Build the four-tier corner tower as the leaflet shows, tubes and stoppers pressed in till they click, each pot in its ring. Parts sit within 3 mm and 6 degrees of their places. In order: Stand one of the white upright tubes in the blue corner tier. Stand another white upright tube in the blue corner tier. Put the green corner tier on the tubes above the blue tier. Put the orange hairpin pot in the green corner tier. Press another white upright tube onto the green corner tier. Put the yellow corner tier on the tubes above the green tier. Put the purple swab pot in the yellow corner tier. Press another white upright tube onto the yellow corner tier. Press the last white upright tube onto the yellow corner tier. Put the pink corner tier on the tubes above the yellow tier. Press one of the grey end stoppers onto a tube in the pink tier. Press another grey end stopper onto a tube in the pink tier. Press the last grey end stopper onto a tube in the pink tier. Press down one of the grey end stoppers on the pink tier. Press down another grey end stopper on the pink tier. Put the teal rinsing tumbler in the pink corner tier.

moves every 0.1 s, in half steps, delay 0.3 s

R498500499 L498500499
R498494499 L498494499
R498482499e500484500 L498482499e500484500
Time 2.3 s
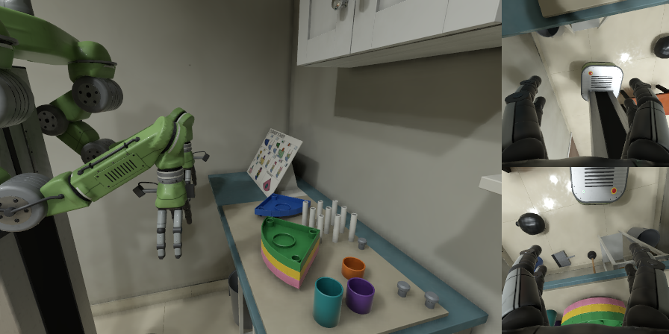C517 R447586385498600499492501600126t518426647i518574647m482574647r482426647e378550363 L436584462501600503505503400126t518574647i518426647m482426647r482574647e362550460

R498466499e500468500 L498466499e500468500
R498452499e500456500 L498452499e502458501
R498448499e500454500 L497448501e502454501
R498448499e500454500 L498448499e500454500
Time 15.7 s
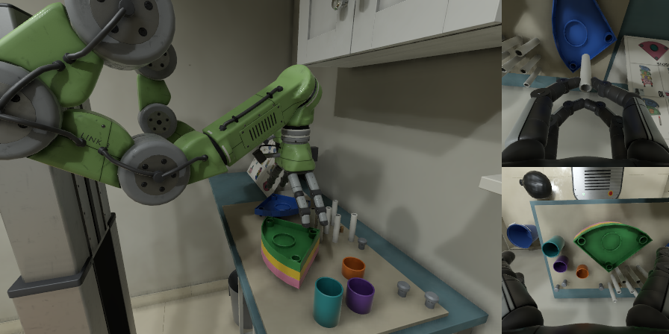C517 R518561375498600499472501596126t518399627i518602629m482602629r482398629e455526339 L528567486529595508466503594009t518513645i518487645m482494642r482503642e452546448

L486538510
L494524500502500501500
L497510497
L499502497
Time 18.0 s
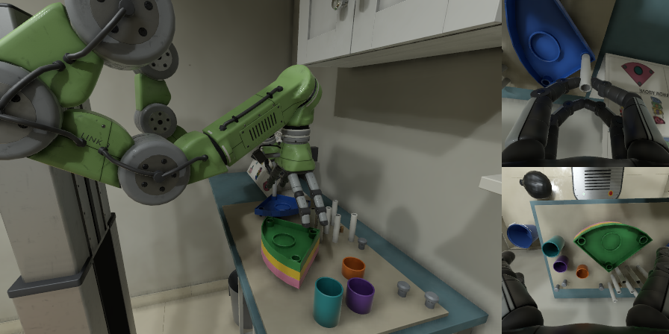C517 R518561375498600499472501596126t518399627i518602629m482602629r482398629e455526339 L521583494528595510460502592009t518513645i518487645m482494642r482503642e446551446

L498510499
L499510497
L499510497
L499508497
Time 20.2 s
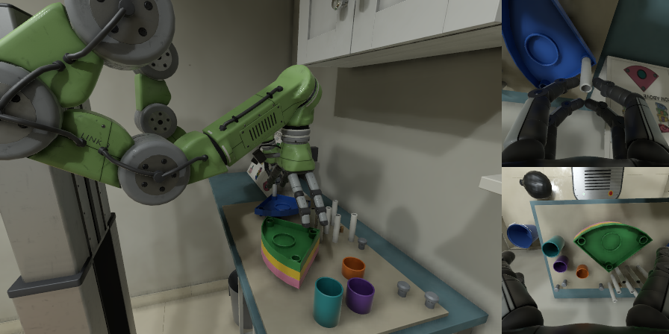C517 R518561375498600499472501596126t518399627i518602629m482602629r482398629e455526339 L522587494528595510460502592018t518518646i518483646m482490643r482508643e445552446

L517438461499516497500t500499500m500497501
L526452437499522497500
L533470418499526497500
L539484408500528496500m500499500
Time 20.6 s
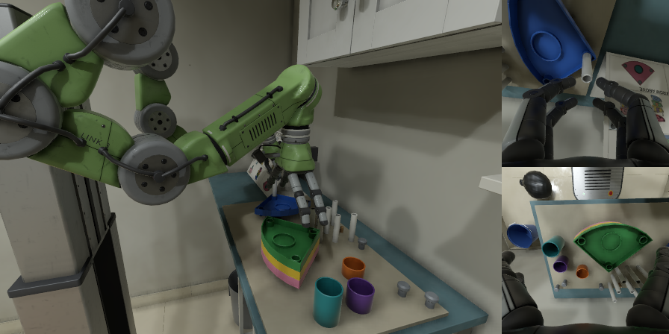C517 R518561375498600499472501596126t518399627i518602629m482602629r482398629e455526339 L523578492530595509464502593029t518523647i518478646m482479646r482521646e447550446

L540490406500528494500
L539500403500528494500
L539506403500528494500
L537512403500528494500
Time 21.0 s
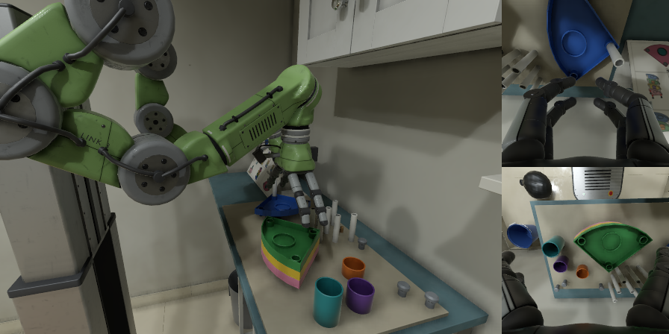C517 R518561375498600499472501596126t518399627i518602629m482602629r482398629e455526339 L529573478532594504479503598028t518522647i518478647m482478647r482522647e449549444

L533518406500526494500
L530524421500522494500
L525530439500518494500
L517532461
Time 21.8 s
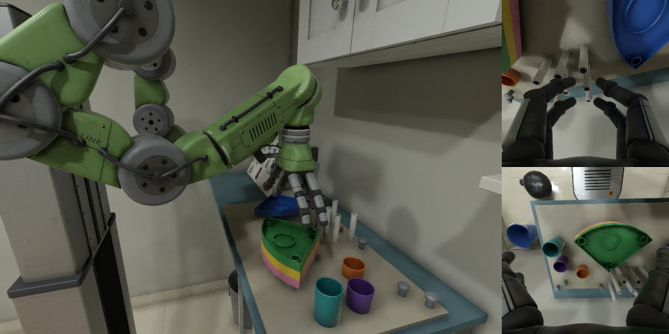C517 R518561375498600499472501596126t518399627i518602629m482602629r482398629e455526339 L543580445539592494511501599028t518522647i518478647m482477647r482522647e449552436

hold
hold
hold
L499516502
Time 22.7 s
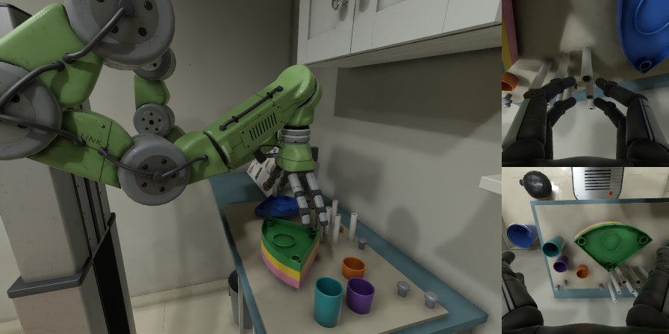C517 R518561375498600499472501596126t518399627i518602629m482602629r482398629e455526339 L543586444539592494512502599028t518522647i518478647m482477647r482522647e448553436

Lt500495500i500506500m500505500r500494500
Lt500495500i500505500m500505500r500494500
Lt500499500i500502500m500501500r500498500
Lt500487495i500520491m500519492r500481492
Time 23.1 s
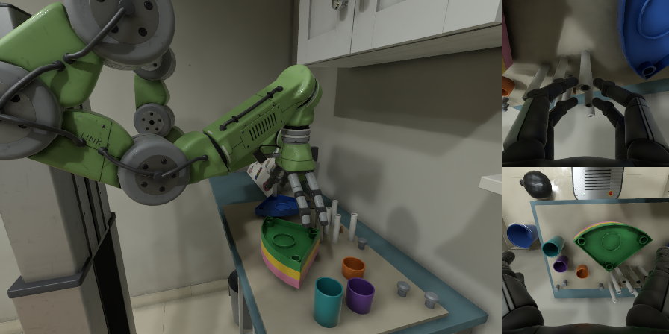C517 R518561375498600499472501596126t518399627i518602629m482602629r482398629e455526339 L543591445539592494512502599018t518517646i518483647m482482647r482517647e446554436

Lt500476487i500536478m500534480r500466479
Lt500469481i500543469m500540472r500461471
Lt500471482i500540472m500531478r500469477
L498496499t500470482i500541472m500531478r500469478
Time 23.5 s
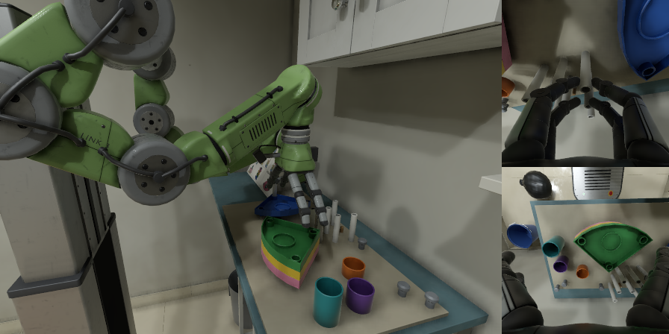C517 R518561375498600499472501596126t518399627i518602629m482602629r482398629e455526339 L543591445539592494512502599012t518515646i518486647m482488645r482511646e446554436

L498494499t500471483i500542472m500532478
L498484499t500470483i500543471m500532477r500468477
L496468499
L494456500500494500500
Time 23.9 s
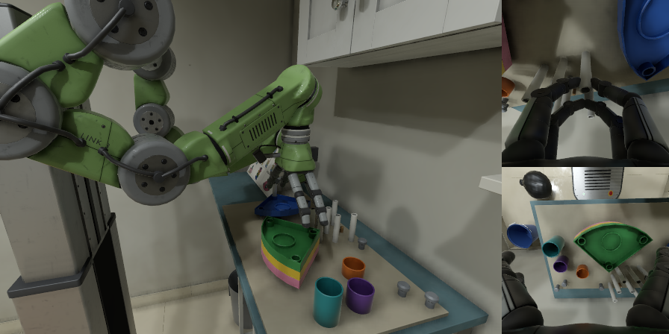C517 R518561375498600499472501596126t518399627i518602629m482602629r482398629e455526339 L543590444539592494512502599009t518513645i518487646m482495642r482504642e446554436

L490450503500486500500
L477450510500476500500
L459448523500468500500t500471483i500542471m500531478r500469478
L446454531500462500500
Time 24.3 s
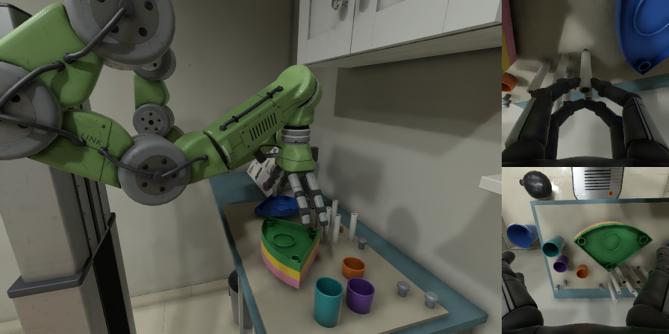C517 R518561375498600499472501596126t518399627i518602629m482602629r482398629e455526339 L542584445540592495509502600009t518513645i518487646m482495642r482504642e447553436

L437462536499460502500
L435470537499460502500
L437474538499460502500
L435480535502460501500
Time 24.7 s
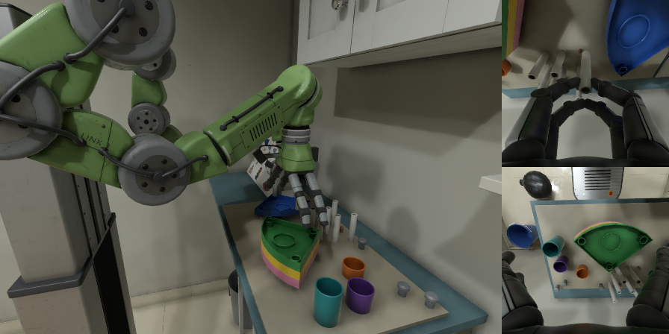C517 R518561375498600499472501596126t518399627i518602629m482602629r482398629e455526339 L536575448541591503489502599009t518513645i518487646m482495642r482504642e444552435

L433488535502460501500
L432500534501460503500
L430512533499460502500
L436526529499464502500
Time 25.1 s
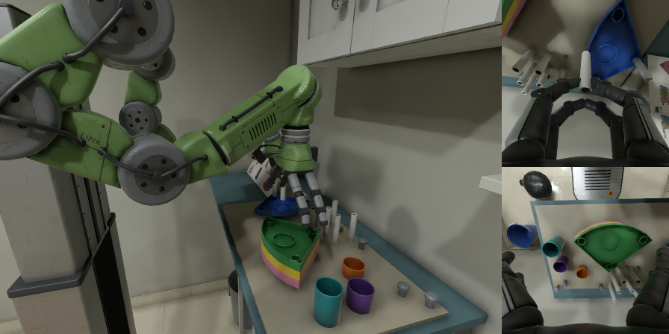C517 R518561375498600499472501596126t518399627i518602629m482602629r482398629e455526339 L523569456538591514462502592009t518513645i518487646m482495642r482504642e436552435

L447538523502470501500
L465542514502480501500
L481540506
L493532502
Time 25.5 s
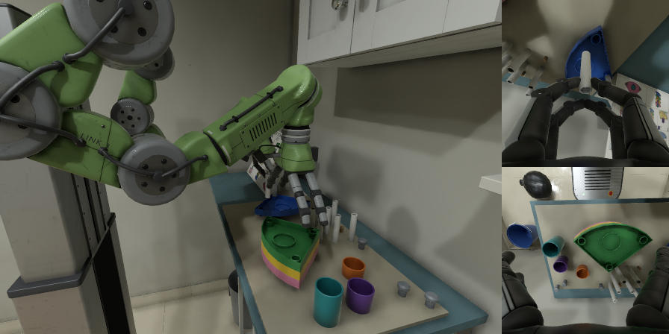C517 R518561375498600499472501596126t518399627i518602629m482602629r482398629e455526339 L509571463533592523438503578009t518513645i518487646m482495642r482504642e427553433

L496520499
L498510499
hold
hold
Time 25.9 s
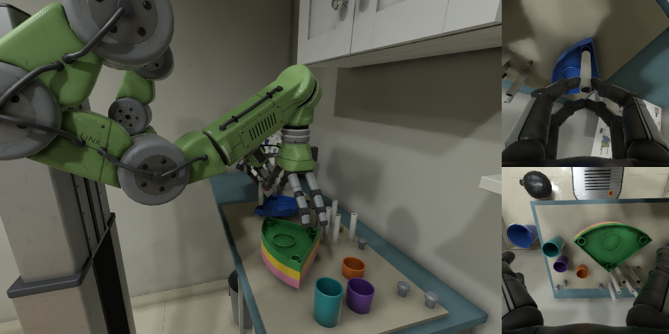C517 R518561375498600499472501596126t518399627i518602629m482602629r482398629e455526339 L505579465530592526431502573009t518513645i518487646m482495642r482504642e420555431

hold
L499500497
L500502496
L500504496
L500508500
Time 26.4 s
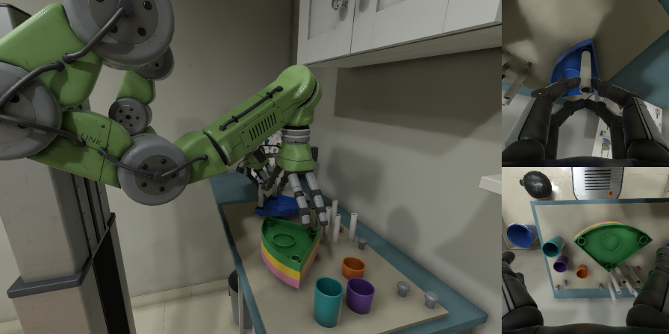C517 R518561375498600499472501596126t518399627i518602629m482602629r482398629e455526339 L505581465530592526431502573009t518513645i518487646m482495642r482504642e420555431

L500510500
L499508502
L498508499
L496508499
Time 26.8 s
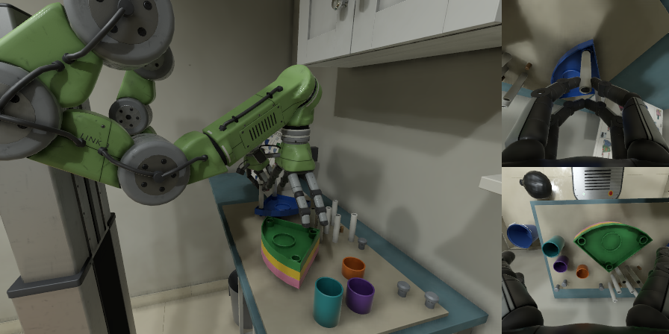C517 R518561375498600499472501596126t518399627i518602629m482602629r482398629e455526339 L505583464530592526431502573009t518513645i518487646m482495642r482504642e419555431

L497508497
L497508497
L499510497
L500510500
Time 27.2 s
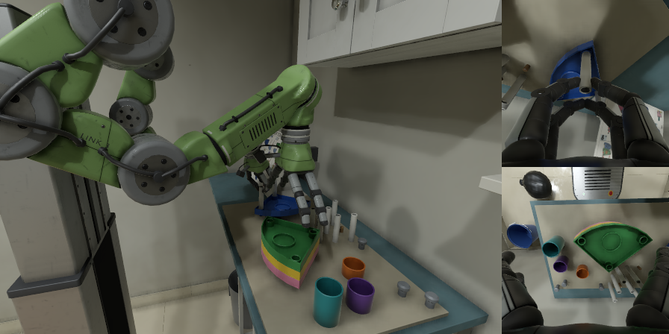C517 R518561375498600499472501596126t518399627i518602629m482602629r482398629e455526339 L505584464530592526431502573009t518513645i518487646m482495642r482504642e419556431

L500510500
L497510501
hold
L498498499
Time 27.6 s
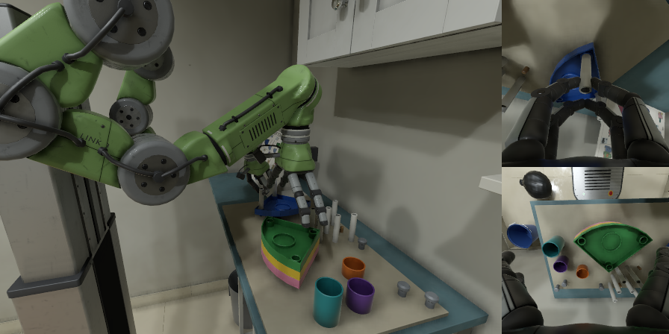C517 R518561375498600499472501596126t518399627i518602629m482602629r482398629e455526339 L505587464530592526431502573009t518513645i518487646m482495642r482504642e418556431

hold
hold
hold
hold
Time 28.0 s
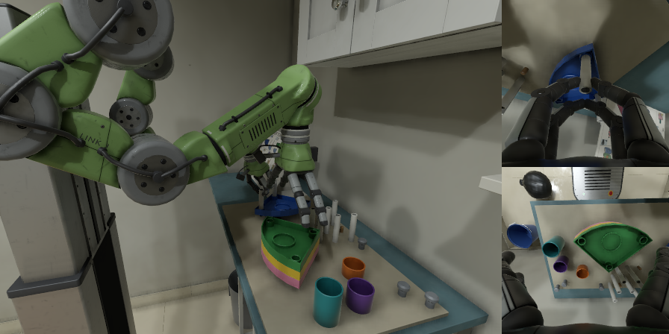C517 R518561375498600499472501596126t518399627i518602629m482602629r482398629e455526339 L505587464530592526431502573009t518513645i518487646m482495642r482504642e418556431

hold
Lt500472484i500541473m500530479r500470479
L498500499t500486494i500522490m500516492r500484492
L497500497t500501500i500501500m500501500r500499500
Li500499500m500499500r500501500
Lt500501500i500499500m500499500
Lt500501499i500498499m500499499r500501499
Lt500503500i500498500m500498500r500502500
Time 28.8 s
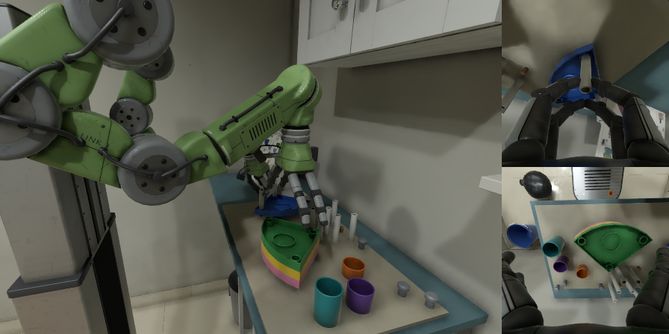C517 R518561375498600499472501596126t518399627i518602629m482602629r482398629e455526339 L505587464530592526431502573011t518514646i518487646m482494643r482505643e418556431

Lt500507500i500493500m500490502r500511502
L500496500m500489503r500513503
L500480500t500504501m500489503r500512503
L503462499499500502500
L517448494499506502500m500496501r500504501
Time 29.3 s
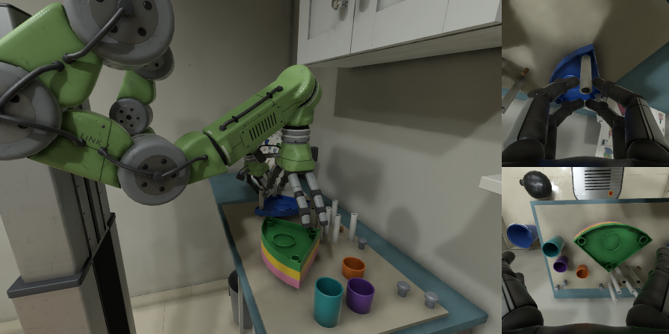C517 R518561375498600499472501596126t518399627i518602629m482602629r482398629e455526339 L505587464530592526431502573023t518520646i518481646m482487644r482512644e418556431

L538442489499512504500
L568454485498518506500
L592470481496522505500m500499500
L600484478496522505500
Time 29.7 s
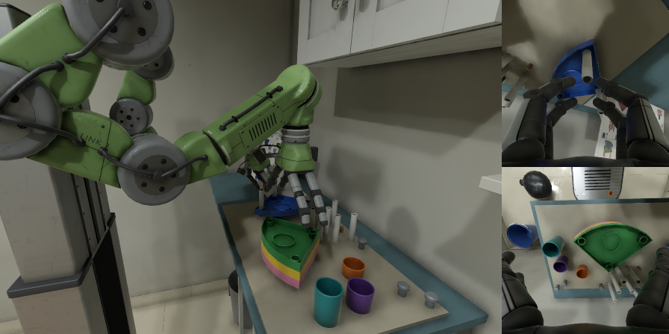C517 R518561375498600499472501596126t518399627i518602629m482602629r482398629e455526339 L508579463530592525434501575029t518523647i518478646m482479646r482521646e425555432

L599492475497522503500
L600500472497524503500
L601506470497524503500
L603510470497524501500
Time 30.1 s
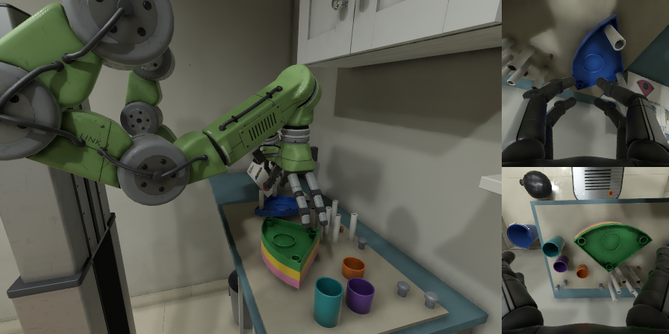C517 R518561375498600499472501596126t518399627i518602629m482602629r482398629e455526339 L523574460529594520444500583029t518523647i518478646m482478647r482522647e441552435

L600514472497524501500
L600518473497524501500
L597520475498522499500
L584520476496520499500
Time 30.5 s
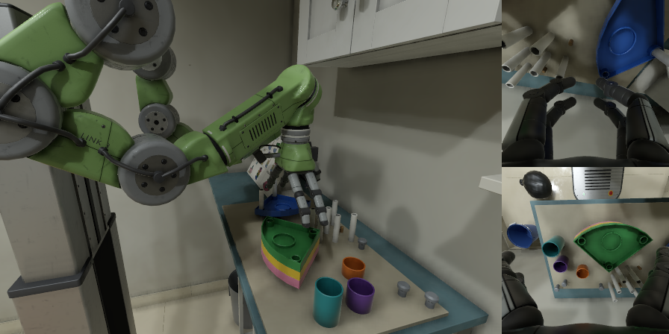C517 R518561375498600499472501596126t518399627i518602629m482602629r482398629e455526339 L547575453529595512460500592029t518523647i518478646m482478647r482522647e463546437

L563522481497516497500
L538524484
L519524490
L504518495
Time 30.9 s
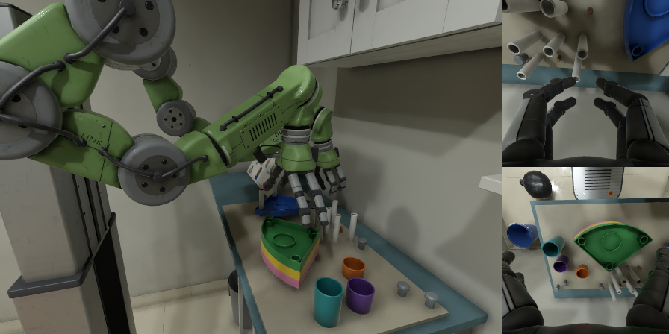C517 R518561375498600499472501596126t518399627i518602629m482602629r482398629e455526339 L565579449528596507473501596029t518523647i518478646m482478647r482522647e475541437

L498510499
L496504499
L498500499500500500500
L498500499
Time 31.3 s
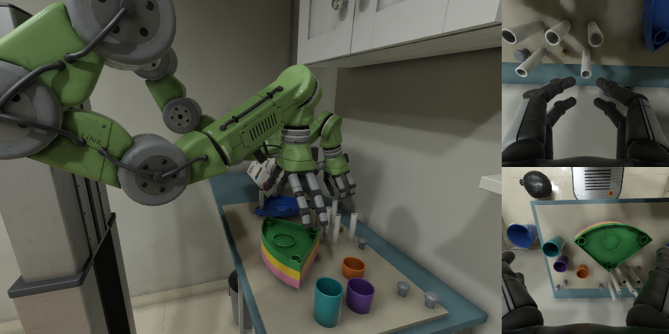C517 R518561375498600499472501596126t518399627i518602629m482602629r482398629e455526339 L570584446529595505476502597029t518523647i518478646m482478647r482522647e478540437

hold
hold
hold
L497498501
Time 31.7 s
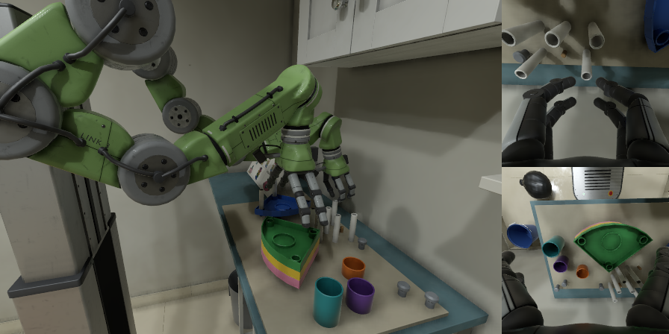C517 R518561375498600499472501596126t518399627i518602629m482602629r482398629e455526339 L570584446529595505476502597029t518523647i518478646m482478647r482522647e478540436

L497498503
hold
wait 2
L496510499
L496520499
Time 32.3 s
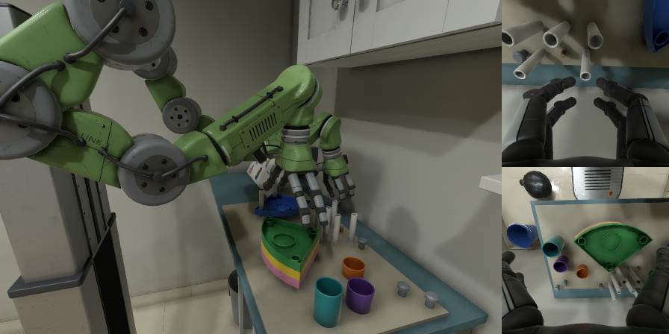C517 R518561375498600499472501596126t518399627i518602629m482602629r482398629e455526339 L570584447530595505476502597029t518523647i518478646m482478647r482522647e478540437

L496524500
L497520501t500497500i500503500m500503500r500497500
L497516501t500495500i500508500m500505500r500495500
L498510499t500495500i500505500
Lt500495500i500505500m500505500r500495500
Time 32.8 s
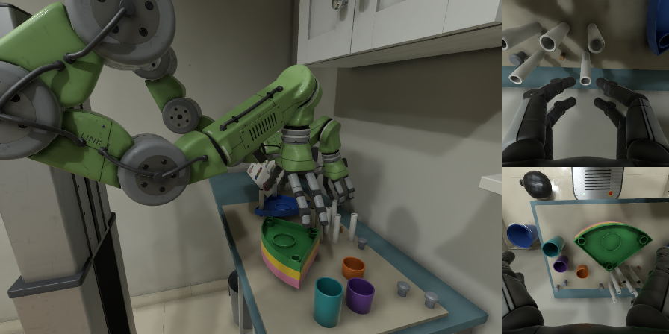C517 R518561375498600499472501596126t518399627i518602629m482602629r482398629e455526339 L570588447530595505476502597029t518523647i518478646m482478647r482522647e477541437

Lt500495500i500505500m500505500r500495500
Lt500495500i500504500m500505500r500495500
Lt500500499i500500499m500505500r500495500
Lt500493497i500511496m500509497r500491497
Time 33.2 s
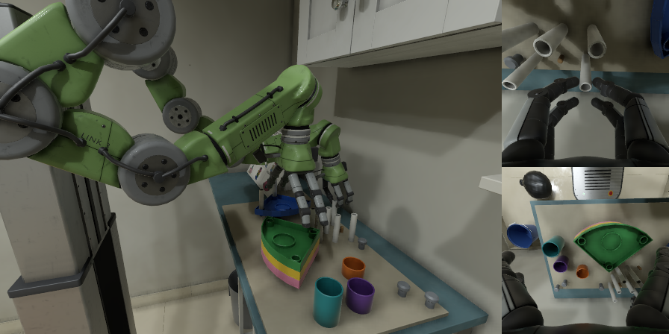C517 R518561375498600499472501596126t518399627i518602629m482602629r482398629e455526339 L570590447529595505476502597017t518516647i518484647m482483647r482516647e477541437

Lt500480491i500528486m500524487r500476487
Lt500470483i500541474m500535475r500465475
L498496499t500470482i500541473m500531477r500469477
L498492499t500476487i500535480m500525485r500475485
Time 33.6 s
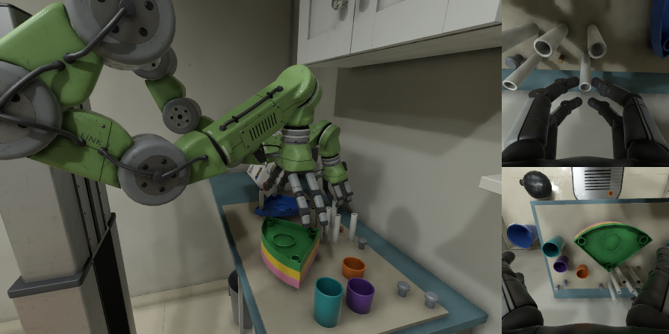C517 R518561375498600499472501596126t518399627i518602629m482602629r482398629e455526339 L570590447530595505476502597013t518515646i518485646m482492645r482508645e477541437

L493484497t501487494i500519490m500521489r500479489
L492468499t501486493i500519489m500522487r500478487
L486452508500498500500t501505503i500494504m500497503r500503503
L479442522500492500500t500496499i500505499m500509497r500491497
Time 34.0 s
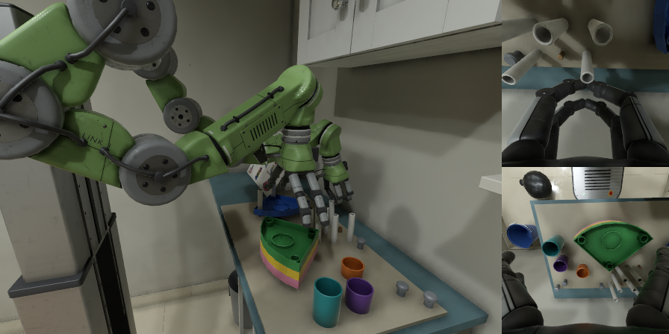C517 R518561375498600499472501596126t518399627i518602629m482602629r482398629e455526339 L571590447530595505476502597000t518505642i518498641m482495642r482505642e477541437

L469442542500486500500t500504502i500491505m500495503r500505503
L458450565500480500500
L509514488500504500500
Li500497501
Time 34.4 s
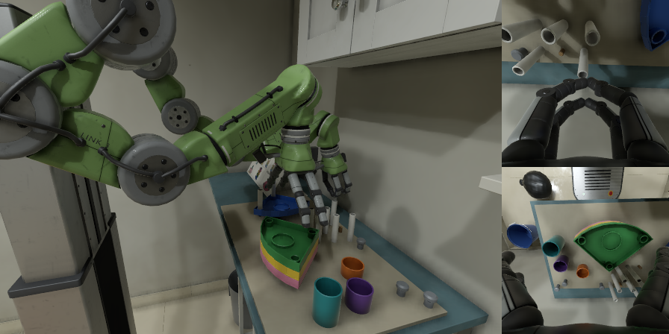C517 R518561375498600499472501596126t518399627i518602629m482602629r482398629e455526339 L568580450530595506473502596000t519508645i518497643m482494645r482506645e476540438

hold
hold
hold
hold
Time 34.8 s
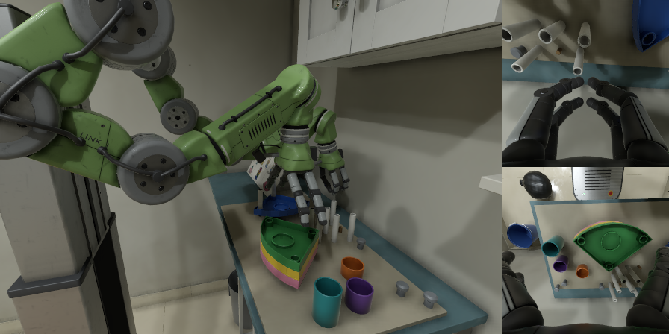C517 R518561375498600499472501596126t518399627i518602629m482602629r482398629e455526339 L568581450530595506473502596004t519510646i518490647m482490646r482510646e477540437

hold
hold
hold
hold
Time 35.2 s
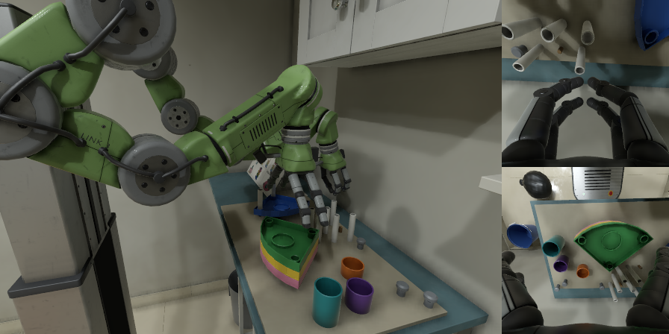C517 R518561375498600499472501596126t518399627i518602629m482602629r482398629e455526339 L568580449530595506473502596005t519510646i518489647m482490646r482510646e477540437

L500500496500504500500t500504500i500496500m500496500r500504500
L499502491500508500500t500510500i500491500m500490500r500510500
L502506488500514500500t500511500i500489500m500489500r500512500
L502508488500516500500t500508500m500491500r500509500
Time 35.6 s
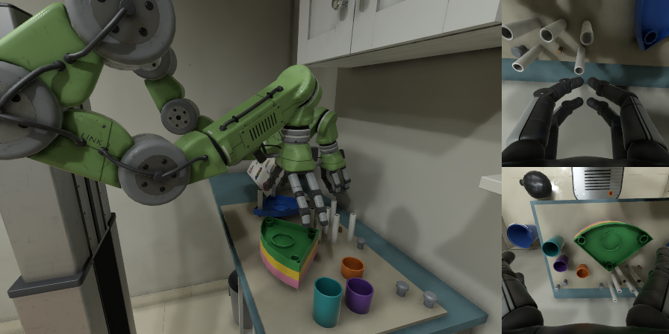C517 R518561375498600499472501596126t518399627i518602629m482602629r482398629e455526339 L568580450530595506473502596005t519510646i518489647m482490646r482510647e477540438

L503508493500512500500
L501508496500508500500
L498508499
hold
